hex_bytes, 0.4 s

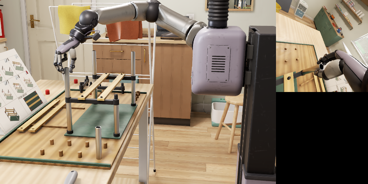R -258 296 1332, 1 100 -2, -90 0 -43, 16, tips 11 23 105, 20 52 106, 5 52 105, -8 36 48. Base. Camera 556, 0 27 96, 100 0 0

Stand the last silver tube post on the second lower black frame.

A717BB759800800800A4380E7DD7F48018537F380084C7FF8007EB850800800800
